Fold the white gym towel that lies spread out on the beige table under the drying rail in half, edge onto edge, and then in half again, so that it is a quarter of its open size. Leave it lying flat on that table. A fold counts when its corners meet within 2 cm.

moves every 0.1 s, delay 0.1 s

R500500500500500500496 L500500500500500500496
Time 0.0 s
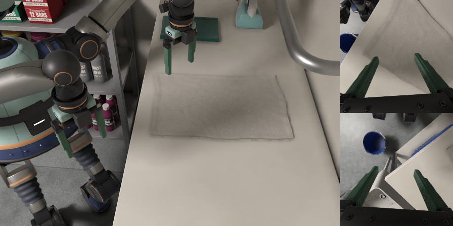C548 R448655361499600500576501564080e380608344 L505657437501600500577500564080e475614500

R504504506502504500500 L498504504500503500500
R511510515505511500490 L495509510500507500493e499511511
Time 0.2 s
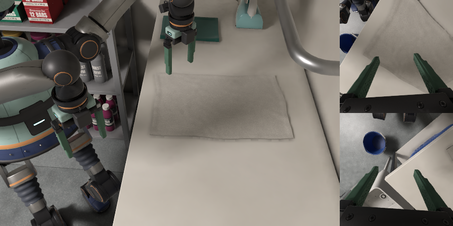C548 R449656363499600502579499561072e380608344 L504658439501600500579500562072e475615501

R519517526508518501500 L492515516500511500500e494513517
R524521532511523501493 L490520520500514500493e490513520
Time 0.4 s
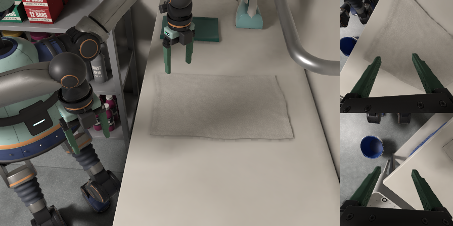C548 R454661369499600509588496548065e384610346 L502662443501600500584499554066e474618505

R527523536512526501500 L488522522500516500500e485512522
R528524537512527500494 L487522523500517500494e482510522
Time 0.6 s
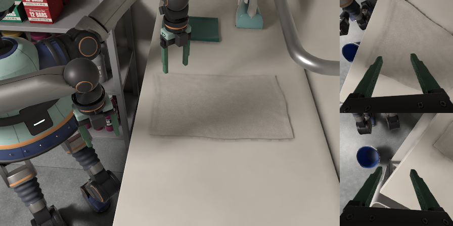C548 R460666377501598518596494529058e389614349 L500667448501600499590499543059e471621510

R528524536512526500500 L487522523501517501500e483512521
R528524537512527500493 L487523524501517501493e482513520
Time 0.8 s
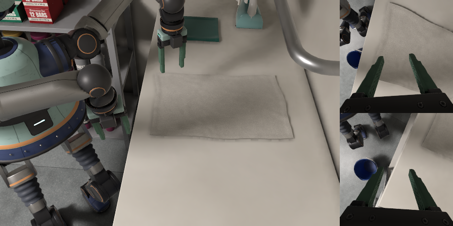C548 R464670383504597524599492514056e392617351 L498670451501600500594500534057e467623515

R529523536512527501500 L488523524500517500500e477510519
R529523536513527500494 L488522524500516500494
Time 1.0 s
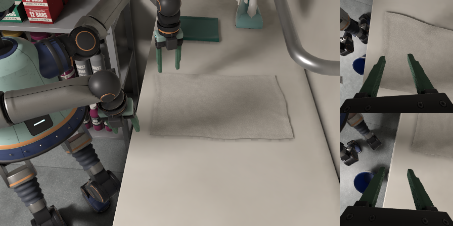C548 R471675391509595531599493492049e396621353 L495675457500600499598500522050e462626519

R529523535512526500500 L488522523501516500500
R528523534512526500497 L488522523501516500497
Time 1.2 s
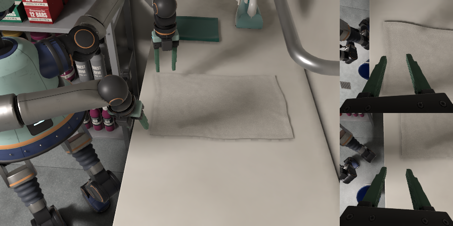C548 R479682401517591538595495468040e399624356 L492682463501600500600499507041e456627523

R525519530510523500500 L490519520500514501500
R519514523508518500500 L492514516500511501500
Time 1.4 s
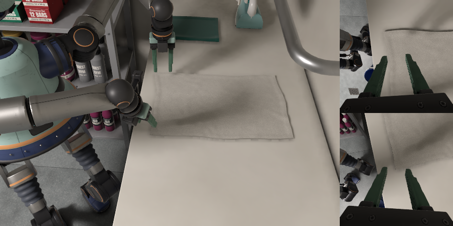C548 R483685406523589541589498455040e402627358 L490685466500600500600500499041e451628526

R512509513505510500500 L495508509500507500500
hold
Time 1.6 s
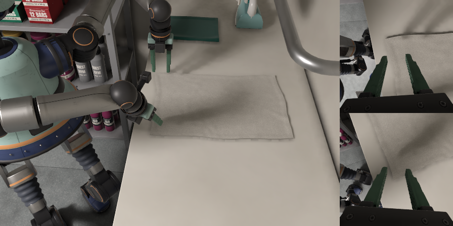C548 R486687410526587542585500447040e403629360 L489687469500600499600500493041e448628527

R501500500501501499500
L500500500
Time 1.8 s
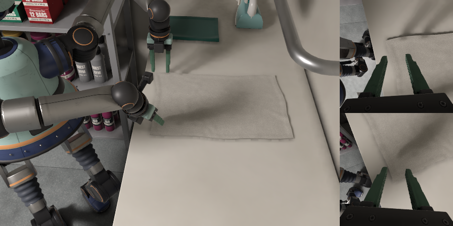C548 R486687410527586543585500447040e403629360 L489687469500600499600500493041e448628527

hold
hold
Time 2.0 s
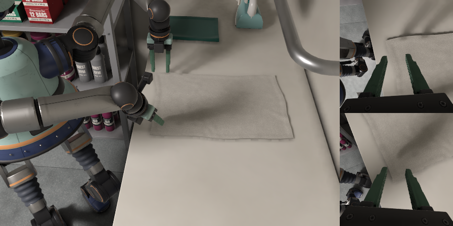C548 R486687410527586543585500447040e403629359 L489687469500600500600500493041e448628527

R500504501499499500500 L498505504500499500500
R500511502499497500500 L495513510500497500500
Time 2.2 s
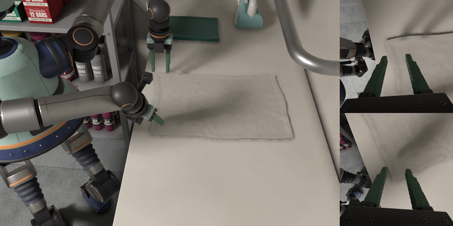C548 R486688410527587542585500447040e403629360 L489688470500600500600500493041e447628527

R501516502500497500500e505515499 L494518513500497500500
R501518502500497500500e505521496 L495520512501497500500
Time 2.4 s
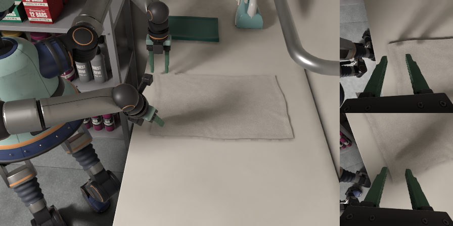C548 R486692410526587543586500450040e404632359 L487693473500600500600500496041e443628528

R500517502e504519496 L497518507
R500514501 L498514503
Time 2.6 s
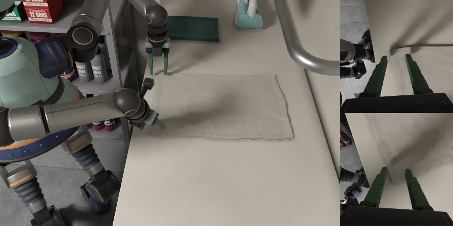C548 R486696411525587543587500451040e405636359 L487697474500600500600500497041e442628528

R500509500 L499509501
hold
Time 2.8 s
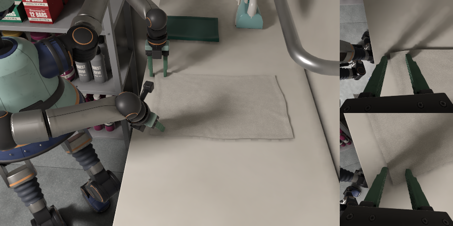C548 R486697411525587543587499451040e405638358 L487697474501600500600499497041e442628528

hold
R500501500
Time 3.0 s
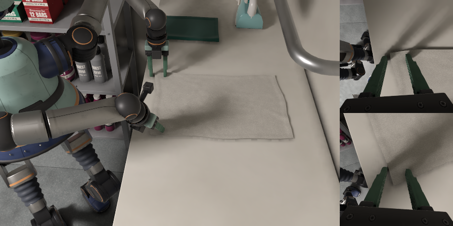C548 R486697411525587543587499451040e405638358 L487697474501600500600499497041e441628529

R500502500
R501504500
hold
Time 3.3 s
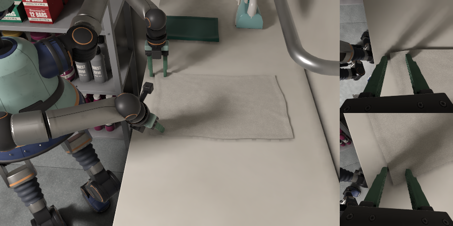C548 R486697411525587543587499451040e405638358 L487698474501600500600499497041e441628529

hold
R501502500500500501488 L500502501500500502487
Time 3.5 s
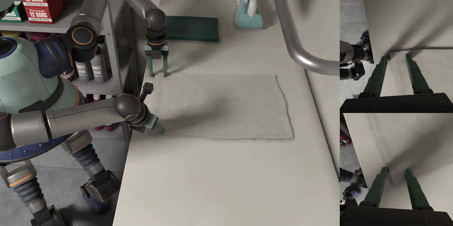C548 R486698411525586543587499451040e405638358 L487697474501600500600499497041e441628529

R501501500500500501476e501506500 L500501502500500502475
Re501507499 L500501501500500501500
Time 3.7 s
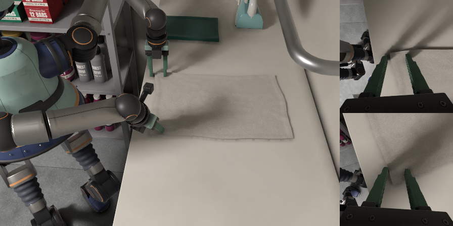C548 R486697410525587543587499451027e405639358 L487697475501600500600499497031e441628529

R499502501500500501490 L499501500500500501490
R499502501500500500491 L499501500500500501490
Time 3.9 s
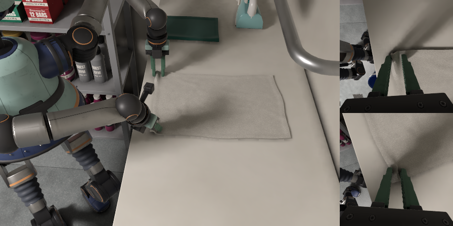C548 R486697411525587543587500451017e405640358 L487697475501600500600499497021e441628529

R500502501500500500491 L500501500500500501490
R499502500500499501493 L500501500500500501491
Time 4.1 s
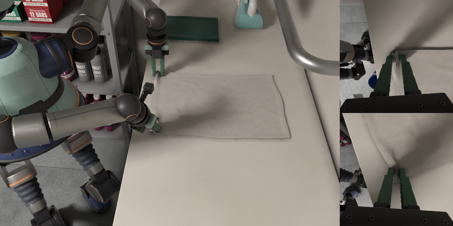C548 R486697411526586543587499450008e405640358 L487697475500600500600500497012e441628529

L499502499500500501494
L499501500500500500495
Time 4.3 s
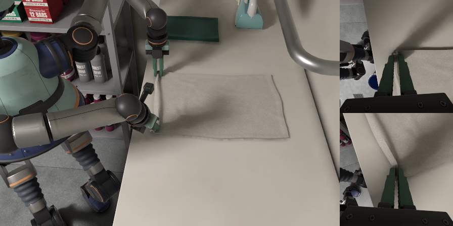C548 R486697411525586544587500451005e405640358 L487697475500600500600500497006e441628529

R500502501
hold
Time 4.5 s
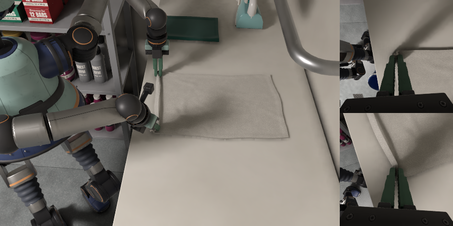C548 R486697411525586544587500451005e405640358 L487697475501600500600499497006e441628529

R500502501500500500490
hold
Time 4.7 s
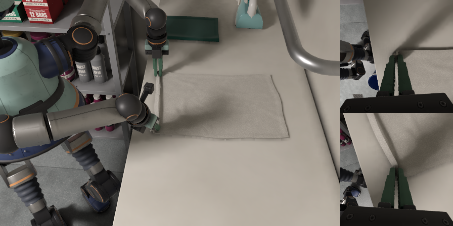C548 R486697411525586544587499451004e405640358 L487697475501600500600499497006e441628529

hold
R499491496 L499491495
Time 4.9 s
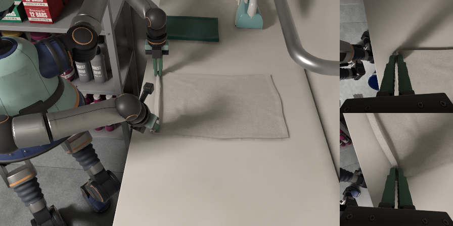C548 R486697411525586544587500451004e405640358 L486697474501600500600499497005e441628529

R498481488 L499481488
R496473477498499499500 L498474477500500499500
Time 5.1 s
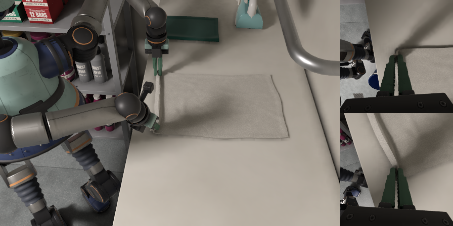C548 R486693408525587544587499451004e404638356 L486693472501600500600499497005e443628528

R493472468496498498500 L496472468500500497500
R489473461494496498500 L493474461500501496500
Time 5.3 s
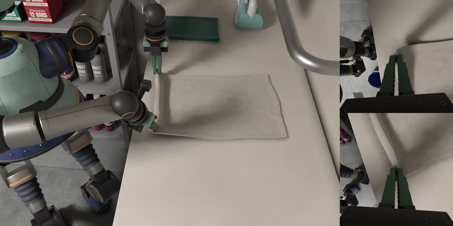C548 R484686399526588540588496453004e401634353 L485685463504600500600496497005e448627526

R487476458493495497500 L492477458499501495500
R489481462493496497500 L493481461499501495500
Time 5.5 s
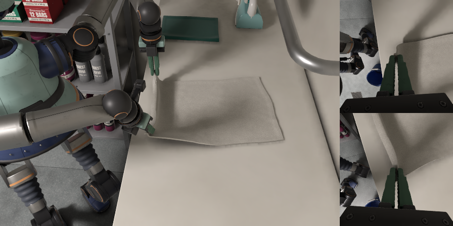C548 R481681390527589537590491457004e397630348 L483681454508600500600492496005e456627523

R490483467493496497500 L495484466499501496490e545512478
R491485470494496498500 L496485469499501496500e543512476
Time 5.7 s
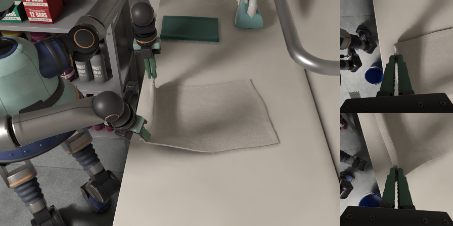C548 R479678385527590534590488459004e394628345 L482678449510599500599490495005e466629518

R491485471495497498500 L495485472499500496500e527493476
R490486474495497498500 L493485475499500497500e504468480
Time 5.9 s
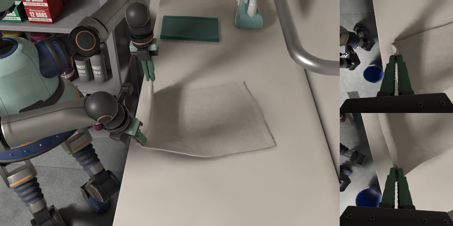C548 R477675378528591531591485462004e391626342 L481675442513599499599487496005e472628513

R489485475495497498500 L492485475499501496500e492455479
R485481473494497497500 L488481471499501495500e492455475
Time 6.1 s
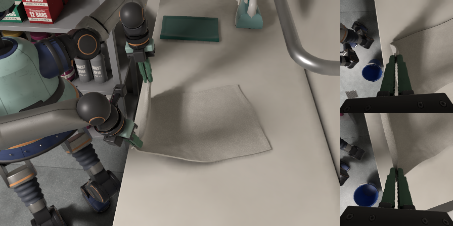C548 R475672373529592528592482464004e388624340 L479672437516599499599484495005e471618509

R478476469492496496500 L482475468499501495500
R471472470492495496500 L474471469499501494500
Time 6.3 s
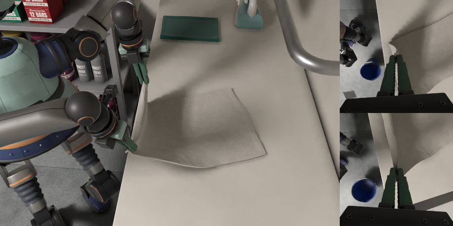C548 R470667366530592524592478468004e382621336 L475667430519598499598481495005e468608502

R466471475493495497500 L468470473499502494500e482464473
R465471478493496497500 L466470477499502495500e491476474
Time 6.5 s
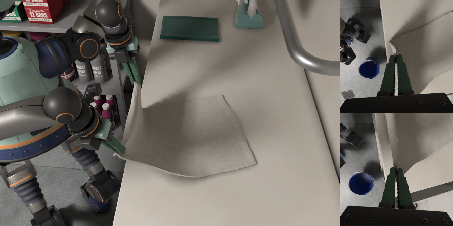C548 R463660361532592520593474473004e375617332 L468660424524597499597476493005e464600496

R466472481493496497500 L466471480499501495500e496483474
R471477485494496498500 L471476484500501496500e497486476
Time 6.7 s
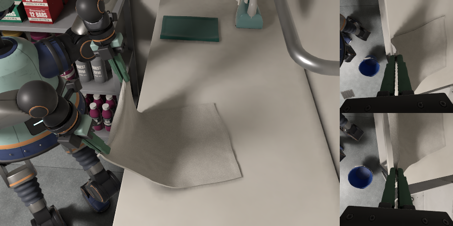C548 R455654356534593516593470477004e367614330 L461654420528596498596472493005e463596490

R477482488495497498500 L477481488500501497500e497489480
R488490493 L487489493e498493488
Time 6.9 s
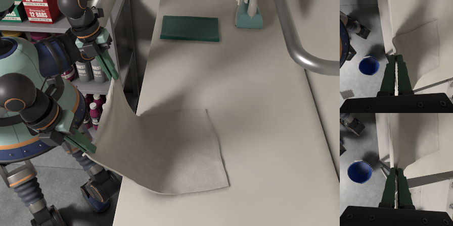C548 R449649353536593513592467480004e362612329 L455649417530595498595470492005e463593486

R496496498499499500500 Le499498496
hold
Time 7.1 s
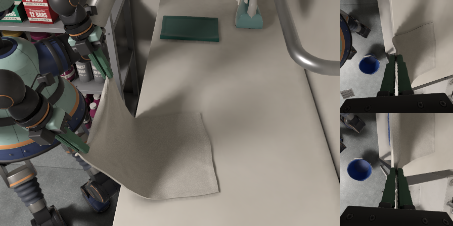C548 R449649353535593513593468481004e360612328 L454649417530595498595470492005e462593485

L501500500500500499500
hold
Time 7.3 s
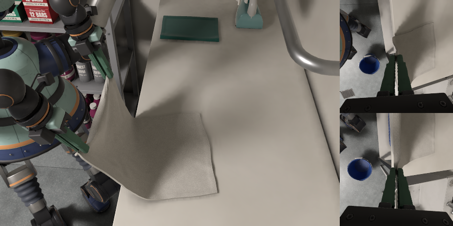C548 R449649353535593513593468481004e361612328 L454649417530595498595470492005e462593485

hold
hold
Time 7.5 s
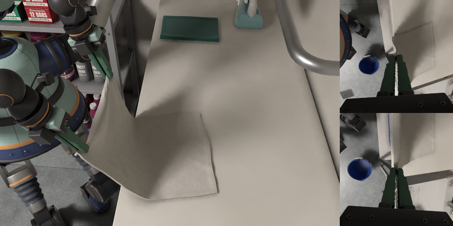C548 R449649353535593513593468481004e361612328 L454649417531595498595469492005e462593485

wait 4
R514503500497497497500 L509502501500499504500e516510502
R530505500494493493500 L520505502500498508500e526520505
